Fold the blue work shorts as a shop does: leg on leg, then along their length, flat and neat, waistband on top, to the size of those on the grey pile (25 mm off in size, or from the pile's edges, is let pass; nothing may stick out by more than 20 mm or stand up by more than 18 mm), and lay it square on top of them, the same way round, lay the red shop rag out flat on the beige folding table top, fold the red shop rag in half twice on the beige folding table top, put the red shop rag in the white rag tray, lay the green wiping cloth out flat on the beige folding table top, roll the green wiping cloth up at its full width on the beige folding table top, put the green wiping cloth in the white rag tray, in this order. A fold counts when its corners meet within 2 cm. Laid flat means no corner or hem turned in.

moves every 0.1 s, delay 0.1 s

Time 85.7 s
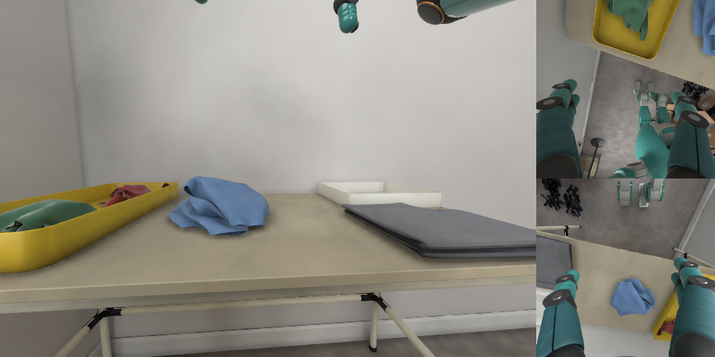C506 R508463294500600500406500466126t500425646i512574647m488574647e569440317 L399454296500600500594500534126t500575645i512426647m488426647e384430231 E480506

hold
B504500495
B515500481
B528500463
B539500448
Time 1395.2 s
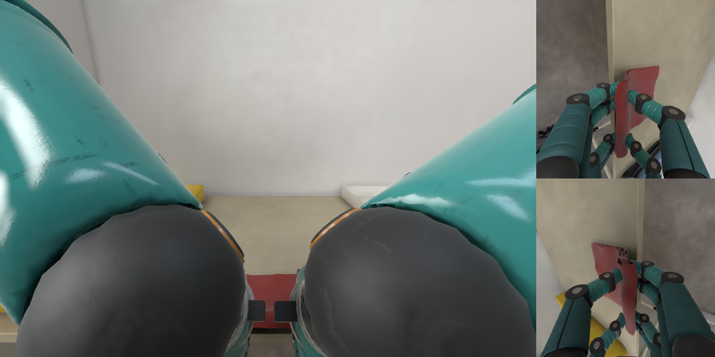C514 R512562302499579561501561421002t500490644i512509646m488508645e577486288 L488562302501579561500439579002t500509644i512491645m488491645e433470291 E500514

R500490504 L500490504
R500490505501500500500 L500489505
R500489506 L500489505501500500500
R500488506501500500500 L500488505
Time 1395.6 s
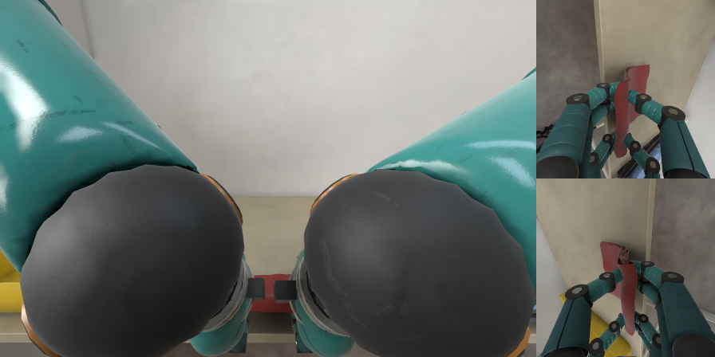C514 R512558304499579562501562421002t500490644i512509646m488508645e578483289 L488557304501579562500438579002t500509644i512491645m488491645e432466290 E500514

R501487507501500500500 L500487507501500500500
R501486508501500500500 L500486508501500500500
R500486508501500500500 L500486508501499500500
R500486509502500500500 L500486508502499500500
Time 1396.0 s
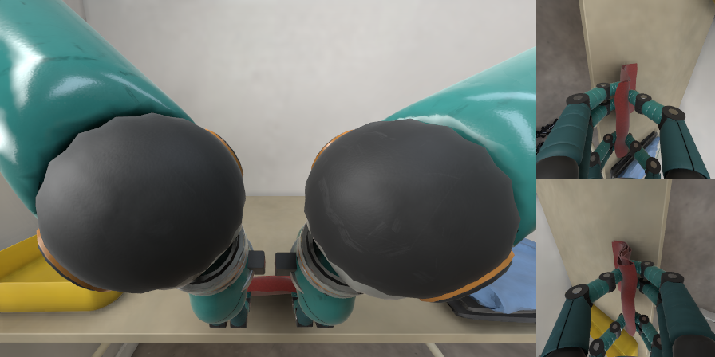C514 R512552308499578563501563422002t500490644i512509646m488508645e579479289 L488552307501578563500437578002t500509644i512491645m488491645e431462290 E500514

R500486509e501486501 L499486509
R500486509501500500500 L499486510
R500486510 L500486511501500500500
R500486512501500500500 L500487511
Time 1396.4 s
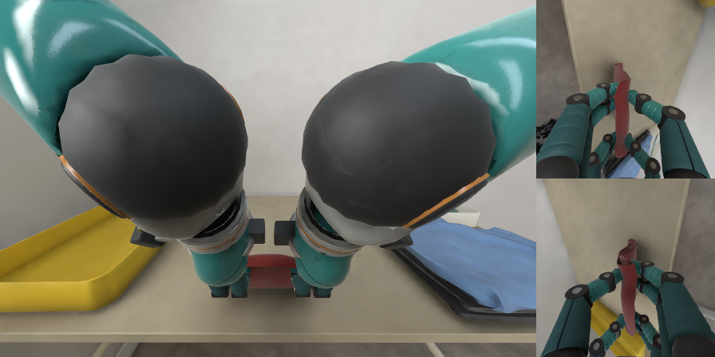C514 R512546311498576565501565424002t500490644i512509646m488508645e580473289 L488545311500577564500436577002t500509644i512491645m488491645e429457289 E500514

R500486512 L500486512502500500500
R500486513501500500500 L500486513
R500487514502500500500 L500487514501500500500
R500486514 L501486515e498487496
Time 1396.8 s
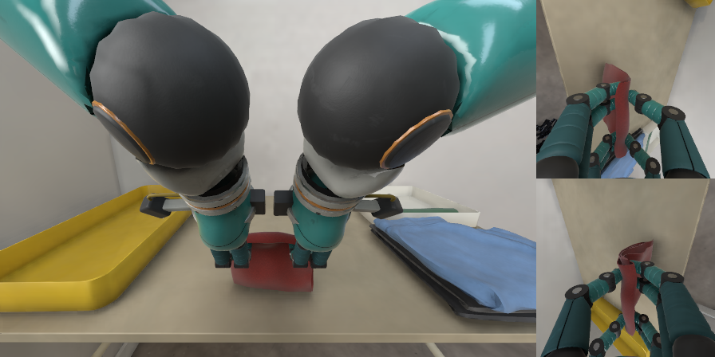C514 R512539317499576565501565424002t500490644i512509646m488508645e581468288 L488539316500575566500434575002t500509644i512491645m488491645e427452288 E500514

R499485514501500500500 L500485515501500500500
R499484515 L500484515
R500484515 L500484514
R501482516 L500482515
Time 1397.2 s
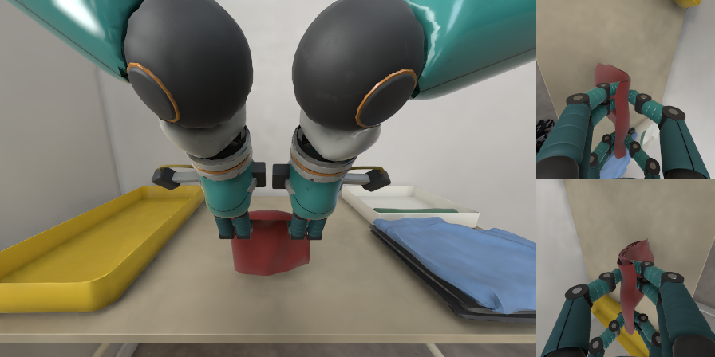C514 R511533323499574567501567426002t500490644i512509646m488508645e582464288 L488533323500575567500433575002t500509644i512491645m488491645e426448286 E500514

R500480516 L500481516
R499480516 L500481516
R500482517 L500481517
R501484517 L501483518
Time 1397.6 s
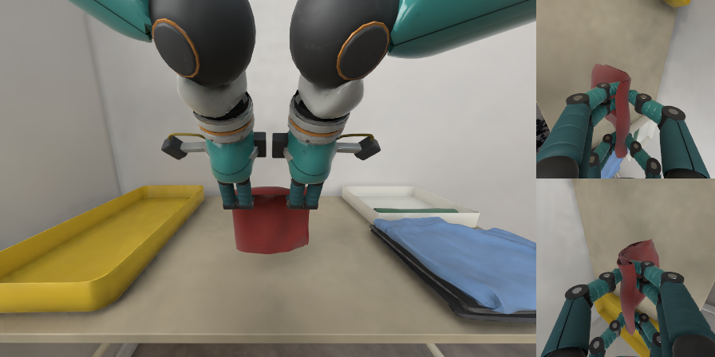C514 R511525330499574567501567426002t500490644i512509646m488508645e583459287 L488525330500575567500433575002t500509644i512491645m488491645e424443284 E500514

R501488518501500500500 L500487518501500500500
R500490519 L500489519
R499492520502500500500 L499491521502500500500
R500492520 L499493521503500500500
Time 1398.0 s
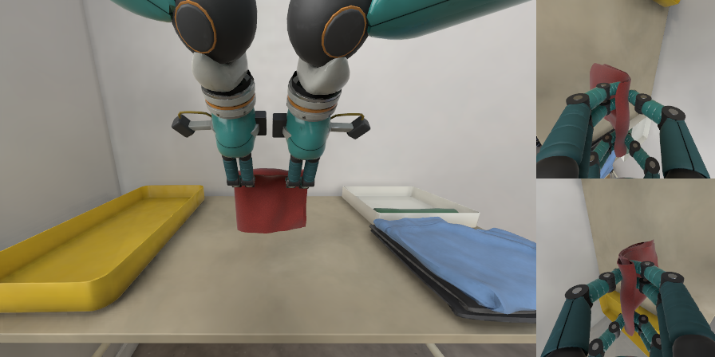C514 R511519338499574567501567426002t500490644i512509646m488508645e583457286 L488518338500574567500433574002t500509644i512491645m488491645e423440283 E500514

R500494521502500500500 L500495522
R499495522503500501500 L500495522502500500500
R499497519 L500497519502500500500
R500498514502500500500 L500498514502500500500e504500501
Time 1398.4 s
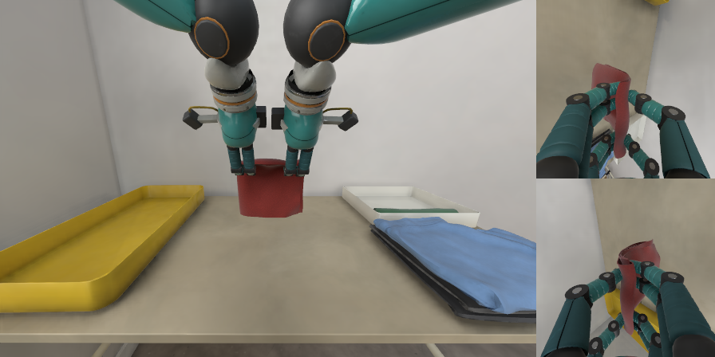C514 R511516348498572570501570428002t500490644i512509646m488508645e581457287 L488516348500572569500431572002t500509644i512491645m488491645e424441284 E500514

R500499507 L500499507
R500500502
hold
L500500500
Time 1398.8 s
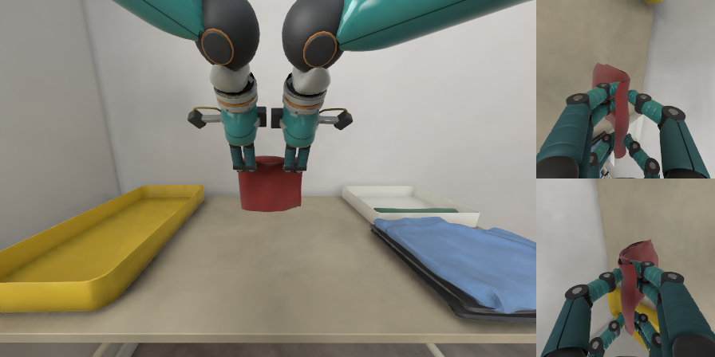C514 R511516352499571571501571429002t500490644i512509646m488508645e580457287 L488515352500571571500429571002t500509644i512491645m488491645e425441284 E500514

hold
hold
hold
hold
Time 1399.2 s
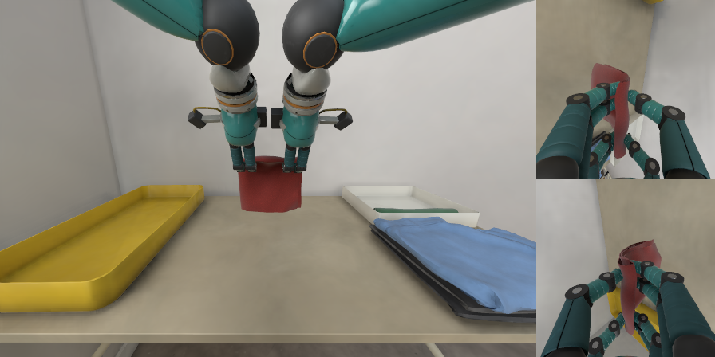C514 R511516352498570571501571430002t500490644i512509646m488508645e581457287 L488515352500571571500429571002t500509644i512491645m488491645e425441284 E500514

hold
hold
hold
hold
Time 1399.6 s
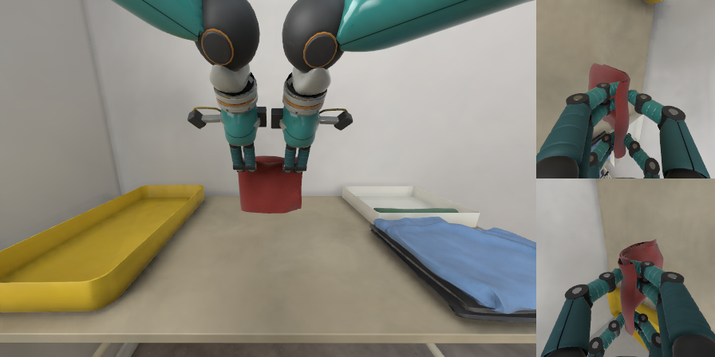C514 R511516352498570571501571430002t500490644i512509646m488508645e581457287 L488515352500571571500429571002t500509644i512491645m488491645e425441284 E500514

hold
hold
hold
hold
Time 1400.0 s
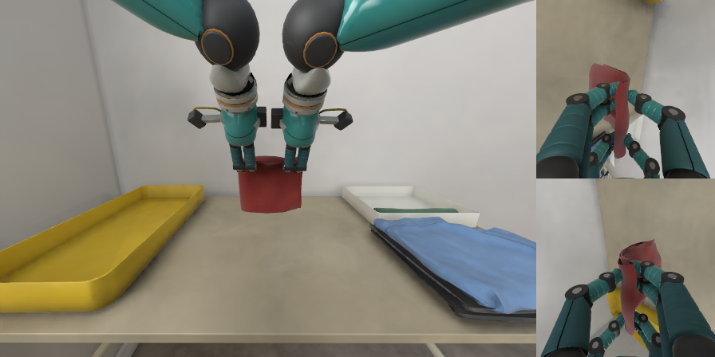C514 R511516352498570571501571430002t500490644i512509646m488508645e581457287 L488515352500571571500429571002t500509644i512491645m488491645e425441284 E500514

hold
hold
hold
hold
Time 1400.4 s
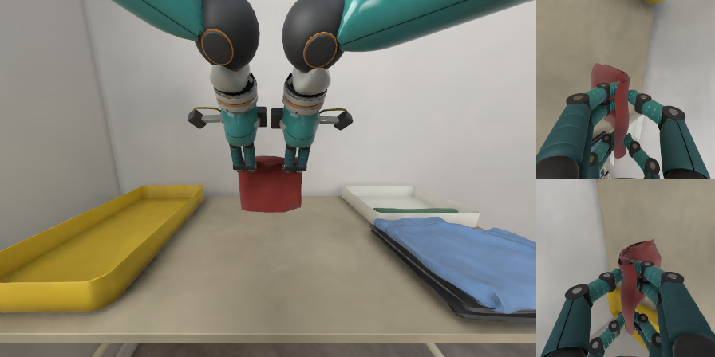C514 R511516352498570571501571430002t500490644i512509646m488508645e581457287 L488515352500571571500429571002t500509644i512491645m488491645e425441284 E500514

hold
hold
hold
hold
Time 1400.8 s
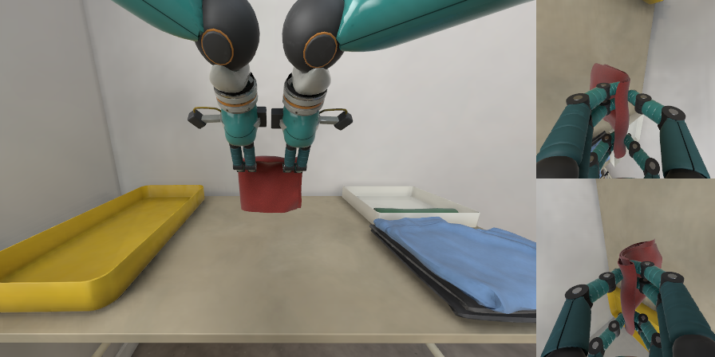C514 R511516352498570571501571430002t500490644i512509646m488508645e581457287 L488515352500571571500429571002t500509644i512491645m488491645e425441284 E500514

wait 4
B501499500
B503496500
B505492500
B508489500
B510486500
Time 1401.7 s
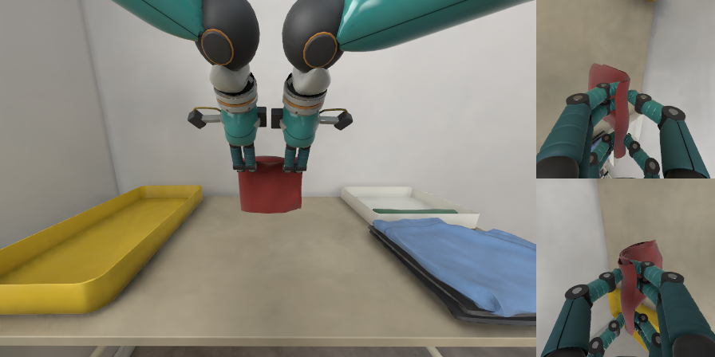C515 R513518351499570571500571430002t500490644i512509646m488508645e581460285 L489518351501571571501429571002t500509644i512491645m488491645e426444283 E500514

B512482500
B514479500
B517476500
B519474500
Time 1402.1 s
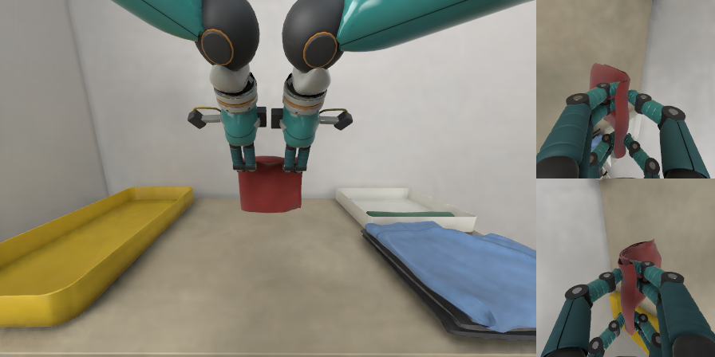C515 R514518355499570571500571430002t500490644i512509646m488508645e582459289 L491517355500571571500429571002t500509644i512491645m488491645e427444287 E500514

B520471500
B521469500
B523467499
B524465499
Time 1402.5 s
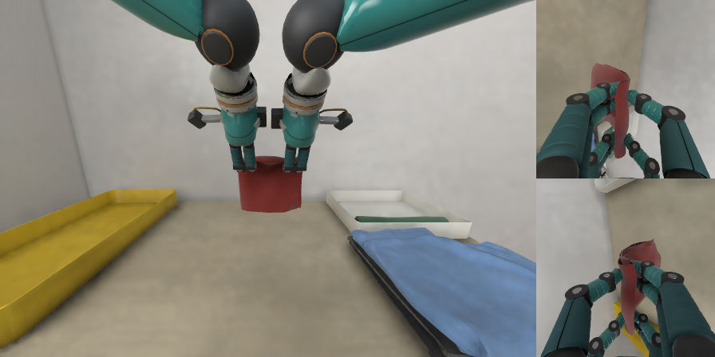C514 R513515355499570571501571430002t500490644i512509646m488508645e580457289 L489515355500571571500429571002t500509644i512491645m488491645e425441286 E500514

B525464500
B525463500
B526463500
B526462500
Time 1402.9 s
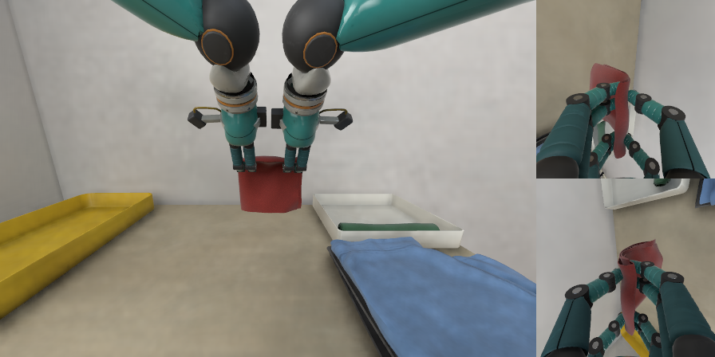C514 R515516354499571571500571429002t500490644i512509646m488508645e582457287 L491515354500571571500429571002t500509644i512491645m488491645e427442285 E500514

B526462500
B526462500
B526463500
B525464500
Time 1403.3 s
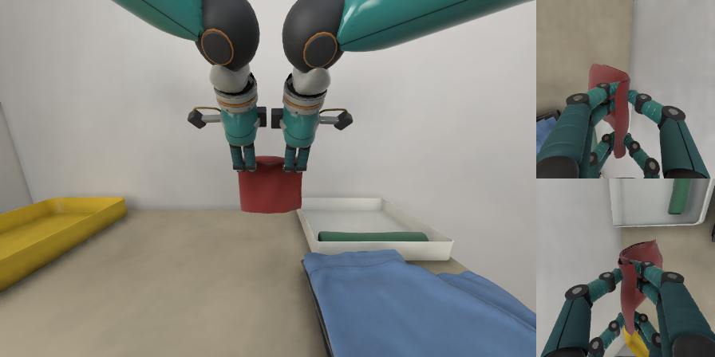C514 R519518355499570571500571430002t500490644i512509646m488508645e585459289 L495517356501571571500429571002t500509644i512491645m488491645e430444287 E500514

B524465499
B523467499
B522469500
B520471500
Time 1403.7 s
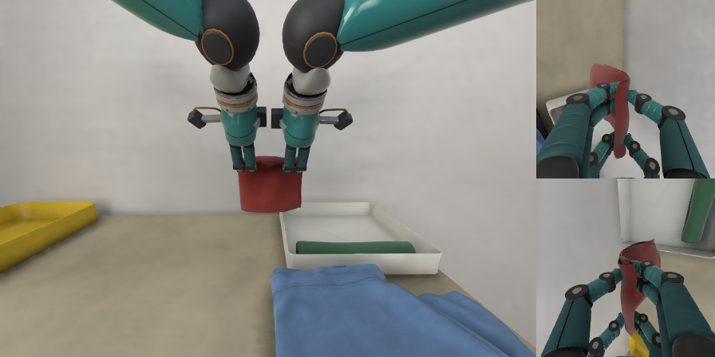C515 R515516354498570571501571430002t500490644i512509646m488508645e582458288 L491516354500571571500429571002t500509644i512491645m488491645e427442285 E500514

B518473500
B517476500
B515479500
B513482500
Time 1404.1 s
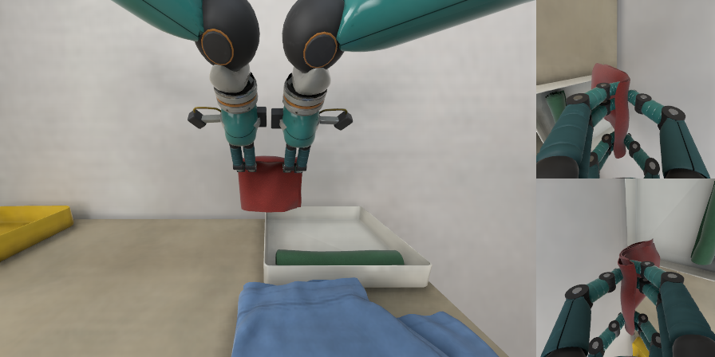C514 R514515351499570571500571430002t500490644i512509646m488508645e582457285 L491515351500571571500429571002t500509644i512491645m488491645e427441283 E500514

B510485500
B508488500
B505492500
B503496500
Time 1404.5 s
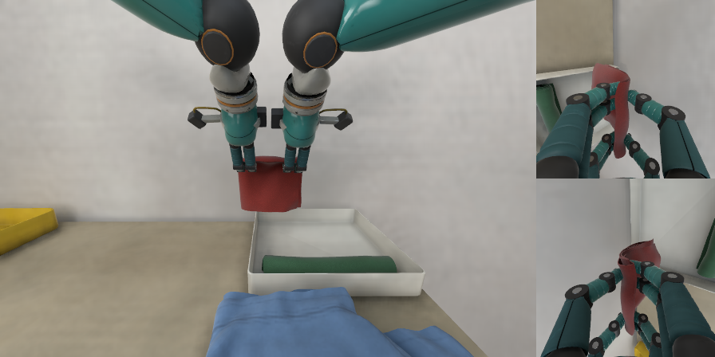C514 R512516352499571571500571429002t500490644i512509646m488508645e580457287 L488515352500571571500429571002t500509644i512491645m488491645e425441285 E500514

hold
hold
hold
hold
